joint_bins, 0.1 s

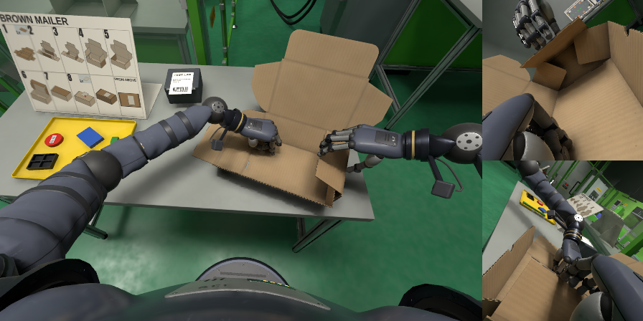R joints 8 73 -20 120 112 -46 -53, 411 -219 920, 12 32 -94, 33 88 34, 71, tips 15 8 125, 22 95 125, 4 92 124, -13 87 122, -28 90 109. L joints 49 20 -65 76 104 -53 -68, 502 -66 813, -3 -38 -92, 9 92 -38, 0, tips 21 -44 80, 17 -51 125, 6 -44 74, -10 -40 66, -22 -39 60. Torso joints 678. Camera 117 5 1375, 53 3 -85, 6 -100 0

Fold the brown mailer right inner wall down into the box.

113 122 139 123 145 129 105 204 128 128 128 127 126 129 128 128 128 128 127 129 128 128 128 128 128 128 128 128 128 128 0 128 128 128 128 128 128 128 128 128 128 128 128 128 128 128 128
